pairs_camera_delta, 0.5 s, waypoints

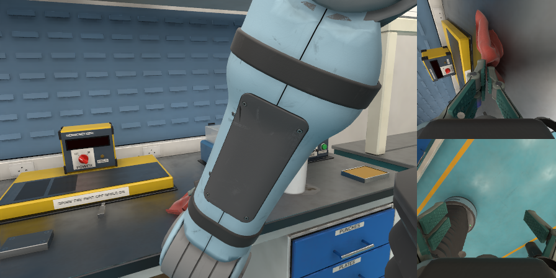R 838 34 428, 4 98 21, 93 4 -37, 120. L -24 140 682, -52 40 76, 30 91 -27, 2. Camera 339, -4 -98 -21

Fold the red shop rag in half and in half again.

R: position x=+0 y=+0 z=+0 | L: position x=+10 y=+17 z=-14 rotation rx=+3.2 ry=-0.7 rz=+0.3 grip=-2
